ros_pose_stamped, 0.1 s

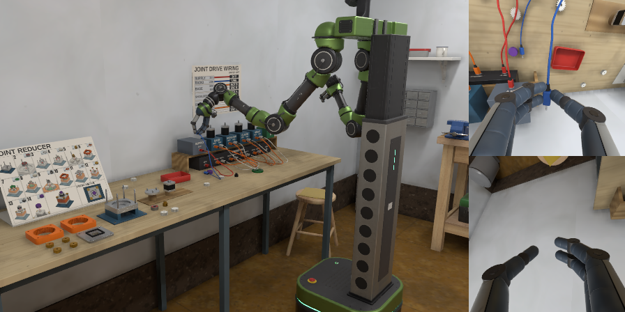R 492 -494 1170, 69 -41 -59, 34 91 -23, 25, tips 0 -21 145, 12 20 146, -12 20 146. L 659 484 1061, 23 21 -95, 3 97 22, 6, tips 0 13 144, 12 -9 146, -12 -11 146. Base. Camera -904 1922 1443, 65 -72 -24, -74 -67 0
right_pose: {position: {x: 0.4923, y: -0.4941, z: 1.1704}, orientation: {x: 0.107, y: 0.886, z: -0.183, w: 0.412}}
right_gripper: {position: 0.0246}
right_thumb: {thumb_x: 0.0000, thumb_y: -0.0215, thumb_z: 0.1454}
right_index: {index_x: 0.0115, index_y: 0.0203, index_z: 0.1465}
right_middle: {middle_x: -0.0115, middle_y: 0.0201, middle_z: 0.1463}
left_pose: {position: {x: 0.6587, y: 0.4835, z: 1.0608}, orientation: {x: 0.027, y: 0.987, z: 0.109, w: 0.115}}
left_gripper: {position: 0.0060}
left_thumb: {thumb_x: 0.0000, thumb_y: 0.0130, thumb_z: 0.1442}
left_index: {index_x: 0.0115, index_y: -0.0089, index_z: 0.1461}
left_middle: {middle_x: -0.0115, middle_y: -0.0114, middle_z: 0.1464}
base: {forward: 0.0000, left: 0.0000, turn_left: 0.000}

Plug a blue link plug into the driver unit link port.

right_pose: {position: {x: 0.4920, y: -0.4940, z: 1.1705}, orientation: {x: 0.107, y: 0.886, z: -0.182, w: 0.412}}
right_gripper: {position: 0.0245}
right_thumb: {thumb_x: 0.0000, thumb_y: -0.0213, thumb_z: 0.1453}
right_index: {index_x: 0.0115, index_y: 0.0203, index_z: 0.1469}
right_middle: {middle_x: -0.0115, middle_y: 0.0202, middle_z: 0.1463}
left_pose: {position: {x: 0.6610, y: 0.4779, z: 1.1233}, orientation: {x: 0.014, y: 0.979, z: 0.140, w: 0.150}}
left_gripper: {position: 0.0000}
left_thumb: {thumb_x: 0.0000, thumb_y: 0.0010, thumb_z: 0.1395}
left_index: {index_x: 0.0115, index_y: 0.0008, index_z: 0.1425}
left_middle: {middle_x: -0.0115, middle_y: -0.0004, middle_z: 0.1422}
base: {forward: 0.0000, left: 0.0002, turn_left: 0.000}
